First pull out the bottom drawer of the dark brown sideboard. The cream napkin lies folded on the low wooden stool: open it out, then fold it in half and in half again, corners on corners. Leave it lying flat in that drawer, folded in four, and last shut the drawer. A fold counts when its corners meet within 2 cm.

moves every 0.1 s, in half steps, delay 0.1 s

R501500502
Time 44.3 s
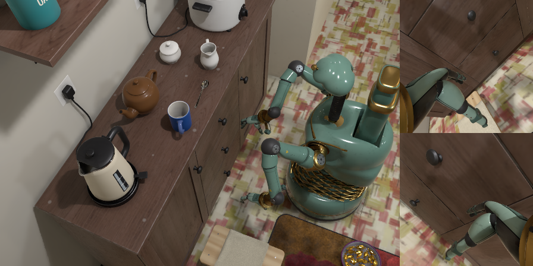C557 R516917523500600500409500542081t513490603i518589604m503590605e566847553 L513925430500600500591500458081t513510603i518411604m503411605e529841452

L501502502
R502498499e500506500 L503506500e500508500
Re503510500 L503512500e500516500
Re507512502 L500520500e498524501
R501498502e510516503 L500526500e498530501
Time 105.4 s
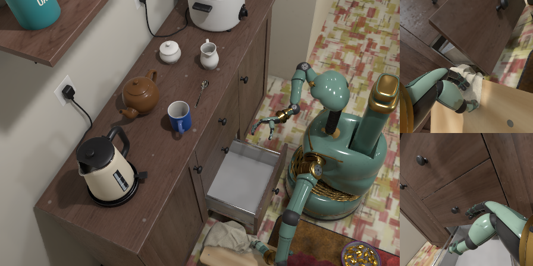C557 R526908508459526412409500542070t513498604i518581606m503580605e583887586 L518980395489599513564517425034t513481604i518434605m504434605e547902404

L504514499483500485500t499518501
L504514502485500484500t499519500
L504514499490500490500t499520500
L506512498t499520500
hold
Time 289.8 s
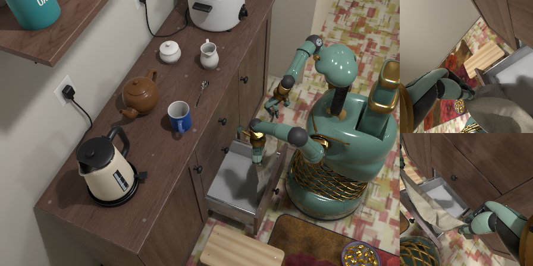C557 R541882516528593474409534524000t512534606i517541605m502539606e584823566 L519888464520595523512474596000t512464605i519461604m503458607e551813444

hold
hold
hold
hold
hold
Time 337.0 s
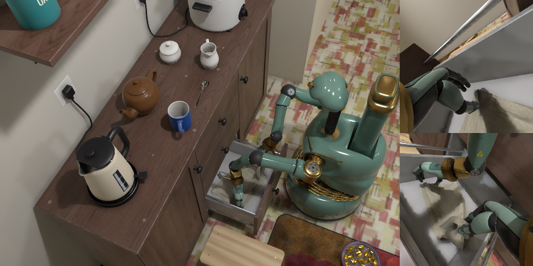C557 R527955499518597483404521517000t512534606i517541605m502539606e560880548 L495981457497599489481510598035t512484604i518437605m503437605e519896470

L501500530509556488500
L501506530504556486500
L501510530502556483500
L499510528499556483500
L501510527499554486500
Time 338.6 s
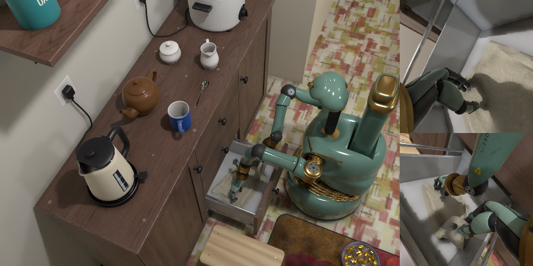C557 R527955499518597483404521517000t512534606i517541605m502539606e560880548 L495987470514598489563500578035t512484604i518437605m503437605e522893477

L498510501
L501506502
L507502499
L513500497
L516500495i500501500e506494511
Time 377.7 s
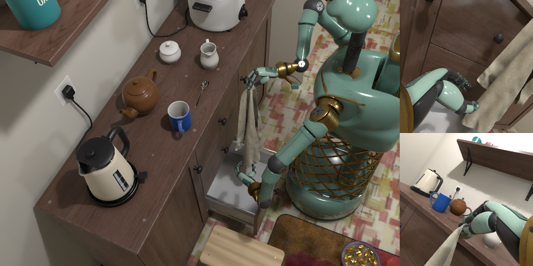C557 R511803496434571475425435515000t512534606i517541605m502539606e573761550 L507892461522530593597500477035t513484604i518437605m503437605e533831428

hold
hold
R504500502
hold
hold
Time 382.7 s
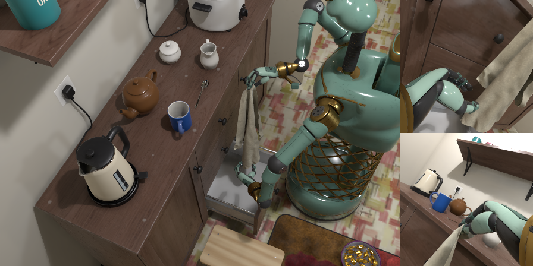C557 R511803496434571475425436515000t512534606i517541605m502539606e573761550 L507892461522530593597500477035t513484604i518437605m503437605e533831428

hold
hold
hold
hold
hold
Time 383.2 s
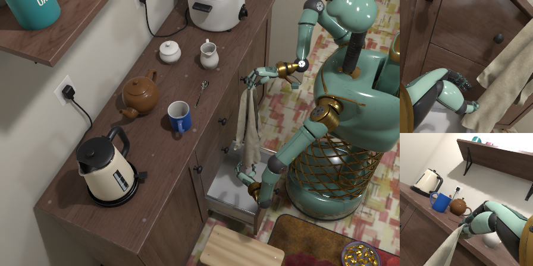C557 R511803496434571475425436515000t512534606i517541605m502539606e573761550 L507892461522530593597500477035t513484604i518437605m503437605e533831428

hold
hold
hold
hold
hold
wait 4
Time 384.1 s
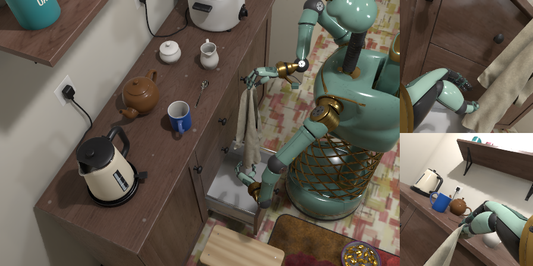C557 R511803496434571475425436515000t512534606i517541605m502539606e573761550 L507892461522530593597500477035t513484604i518437605m503437605e533831428

hold
hold
hold
hold
hold
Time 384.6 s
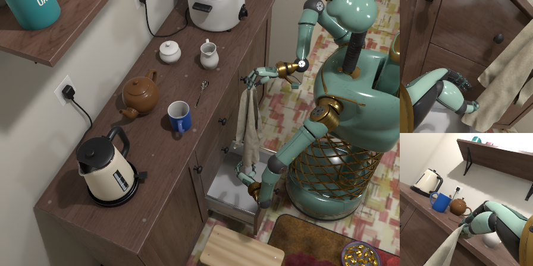C557 R511803496434571475425436515000t512534606i517541605m502539606e573761550 L507892461522530593597500477035t513484604i518437605m503437605e533831428

hold
hold
hold
hold
hold
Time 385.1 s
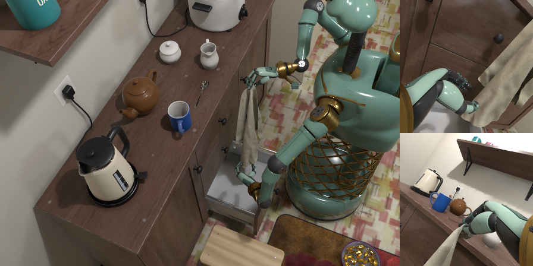C557 R511803496434571475425436515000t512534606i517541605m502539606e573761550 L507892461522530593597500477035t513484604i518437605m503437605e533831428

hold
hold
hold
hold
hold
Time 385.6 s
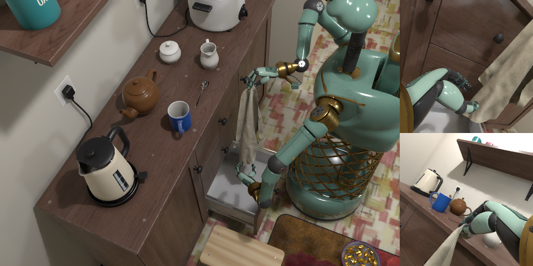C557 R511803496434571475425436515000t512534606i517541605m502539606e573761550 L507892461522530593597500477035t513484604i518437605m503437605e533831428

hold
hold
hold
hold
hold
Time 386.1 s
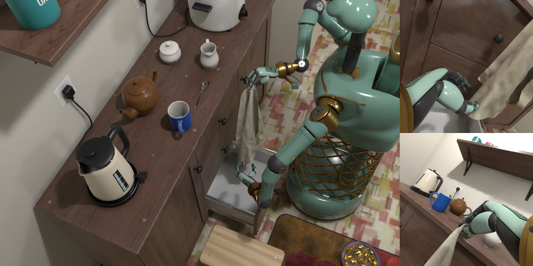C557 R511803496434571475425436515000t512534606i517541605m502539606e573761550 L507892461522530593597500477035t513484604i518437605m503437605e533831428

hold
hold
hold
hold
hold
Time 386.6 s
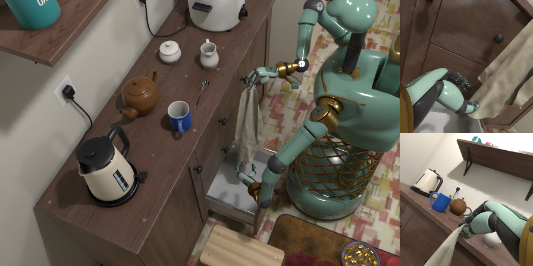C557 R511803496434571475425436515000t512534606i517541605m502539606e573761550 L507892461522530593597500477035t513484604i518437605m503437605e533831428

hold
hold
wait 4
R503498500
Re502506499 Le498498494
R503498500e506512501 Le493494488
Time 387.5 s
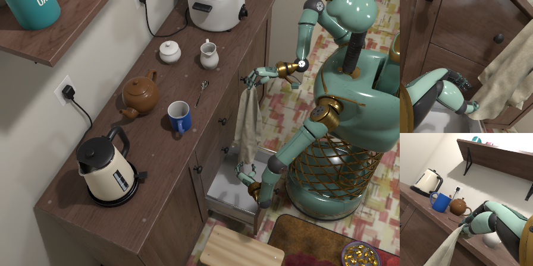C557 R511803496434571475425436515000t512534606i517541605m502539606e573761550 L507892461522530593597500477035t513484604i518437605m503437605e533831428

Re510516503 Le489494486
Re512520503 Le488494484
Re515522503 Le489494483
Re514524502 L500496500500500500500e492496483
Re511524501 L502498499e496498485
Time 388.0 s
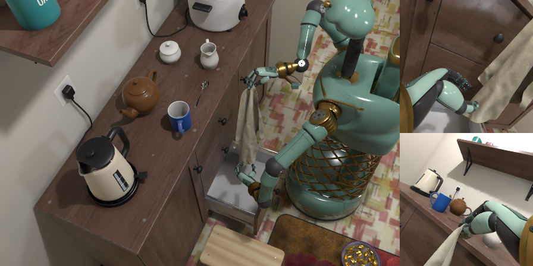C557 R511803496434571475425436515000t512534606i517541605m502539606e577765551 L507892461522530593597500477035t513484604i518437605m503437605e530829424

R503500500e508522501 L503500500e500502487
Re506516498 Le501504492
hold
hold
hold
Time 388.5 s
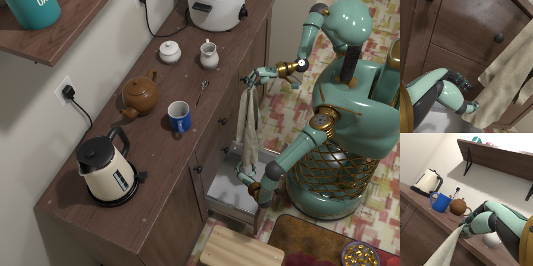C557 R511803495434571475425436515000t512534606i517541605m502539606e580769552 L507892461522531593597500477035t513484604i518437605m503437605e530829421

hold
hold
L492496506
L484492512503498500500
L474488518507496499500
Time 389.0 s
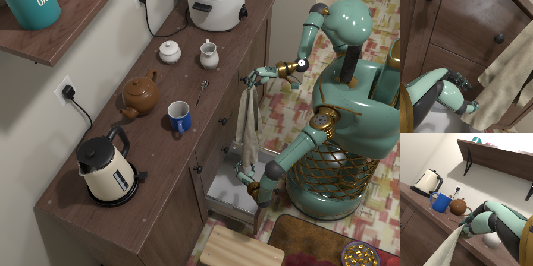C557 R511803495434571475425436515000t512534606i517541605m502539606e580769552 L506891462522530593597500477035t513484604i518437605m503437605e530829421

L466486522509496498500
L465486523507496499500
L466486522507494499500
L469488519
L477490516504496499500
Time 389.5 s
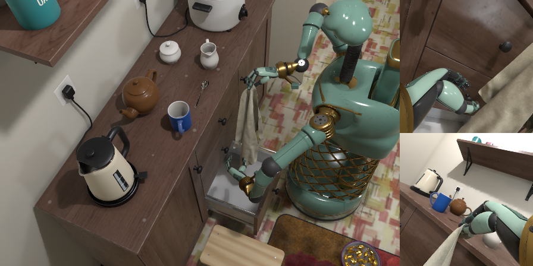C557 R511803495434571475425436515000t512534606i517541605m502539606e580769552 L496888467518523596598500481035t513484604i518437605m503437605e527829425

L486492511
L492496506503498500500
hold
L501498502
hold
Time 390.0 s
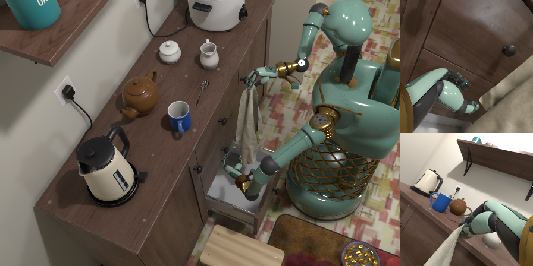C557 R511803495434571475425436515000t512534606i517541605m502539606e580769551 L493887469517521596598500483035t513484604i518437605m503437605e526830427

L501498502
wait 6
L501502512502508499500t500499500i500501500m500501500
L500508523506516498500t500494500i500504500m500502500
L499510531509522498500t500499500i500501500m500501500
L502510534509522498500t500495500i500503500m500502500
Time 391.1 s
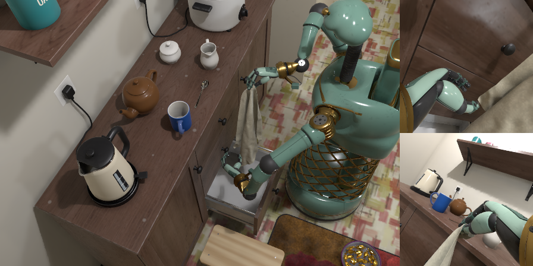C557 R511803495434571475425436515000t512534606i517541605m502539606e580769551 L493887472523519596597500477033t513483604i518438605m503437605e526833430

L507508538506514498500t500501500i500501500
L511506537503506500500
L512504531i500499500
L511502524
L508500517
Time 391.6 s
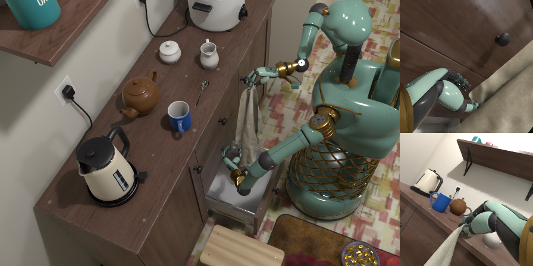C557 R511803495434571475425436515000t512534606i517541605m502539606e580769551 L494890481534514593594500466030t513482604i518440605m503439605e525839437

L506500511
L505500506
hold
hold
hold
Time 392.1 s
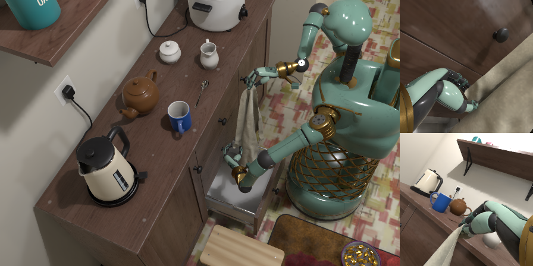C557 R511803495434571475425436515000t512534606i517541605m502539606e580769551 L495890483534514593594500466030t513482604i518439605m503439605e525838438

hold
hold
hold
hold
hold
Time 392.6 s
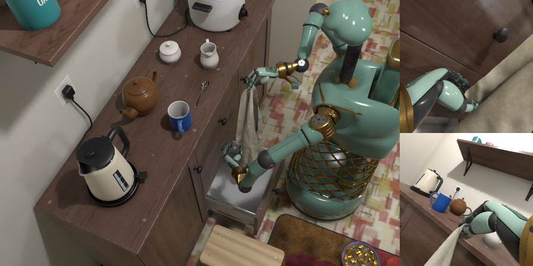C557 R511803495434571475425436515000t512534606i517541605m502539606e580769551 L495890483534514593594500466030t513482604i518439605m503439605e525838438

hold
Lt500496500i500505500m500505500
L502498503
Lt500496500i500505500m500505500
L502498503t500497500i500505500m500505500
Lt500497500i500505500m500505500
Lt500497500i500505500m500505500
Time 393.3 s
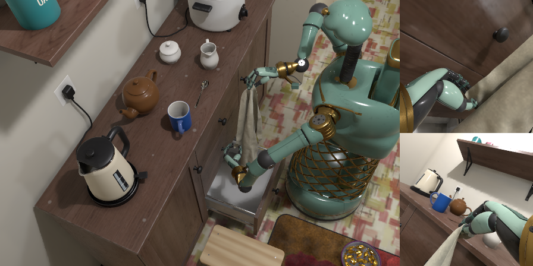C557 R511803495434571475425436515000t512534606i517541605m502539606e580769551 L495890484534514593594500466020t513478604i518445605m504445605e525838438

Lt500497500i500505500m500505500
Lt500496500i500506500m500505500
Li500506500m500505500
Lt500496500i500506500m500505500
Lt499496500i500506499m500505500
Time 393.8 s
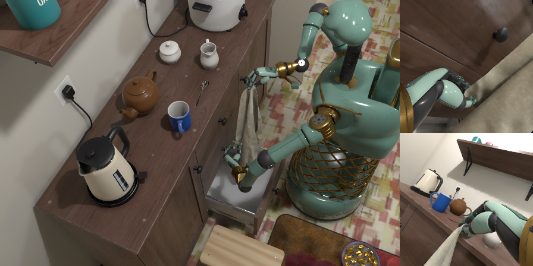C557 R511803495434571475425436515000t512534606i517541605m502539606e580769551 L495890484534514593594500466008t513473604i518453606m504453605e525838438

Lt499496500i500507498m500505499
Lt500496500m500506499
Lt500495500m500505500
Lt500495500
Lt500494500
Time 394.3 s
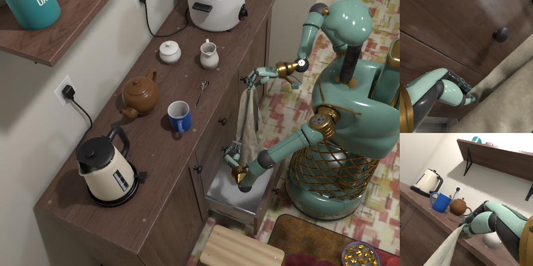C557 R511803495434571475425436515000t512534606i517541605m502539606e580769551 L495890484534514593594500466000t512469605i518459605m503461605e525838438

Lt500492499
Lt501493498i499501500
Lt501489496i499505498m500504497
Lt501487495i499507497m501505497
hold
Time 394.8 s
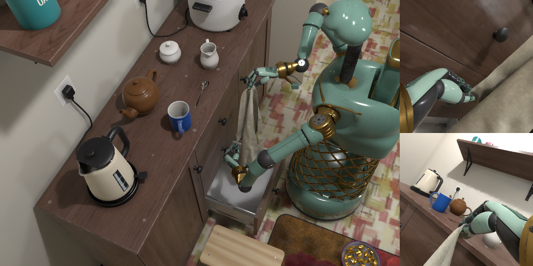C557 R511803495434571475425436515000t512534606i517541605m502539606e580769551 L495890484534514593594500466000t512467605i518458605m503461606e525838438

hold
hold
hold
R506508508499502498500 L502492496497500502500
R510516515496502495500 L501482492491502505500
